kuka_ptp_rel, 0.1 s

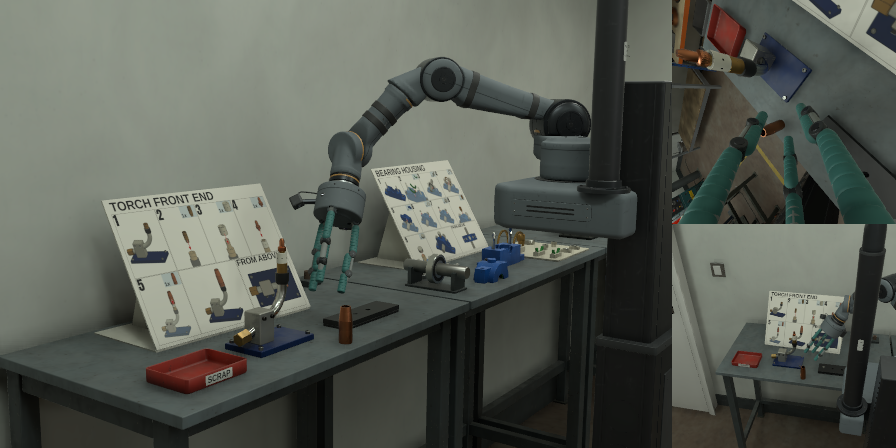R joints 56 -102 64 73 40 45 95, 413 355 951, -18 52 -83, 95 -11 -28, 53. Torso joints 873. Base. Camera -574 1620 1306, 60 -79 -15, -80 -61 0

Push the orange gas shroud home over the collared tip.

PTP_REL {A1 1.01, A2 -1.78, A3 -0.41, A4 1.03, A5 1.06, A6 -0.93, A7 -0.04}
